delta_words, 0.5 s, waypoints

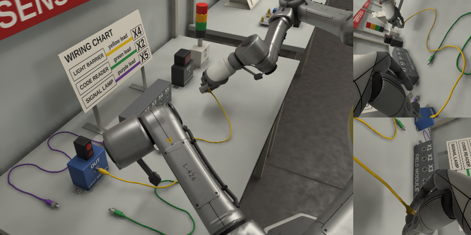R 119 653 985, -24 85 46, -87 1 -49, 0, tips 18 40 123, 19 65 123, 7 47 70, -11 45 62. L -122 570 553, -46 86 24, -46 1 -89, 12, tips 16 -31 122, 18 -71 124, 7 -47 80, -11 -43 71. Camera 731, 0 62 78, 100 0 0

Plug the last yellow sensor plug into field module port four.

R left 92 down 17 near 65 tipnear 5 ccw 27 tipright 4t503520490i504482490m500501498r500500499 L right 0 close 1t500500500i500500500m500500499
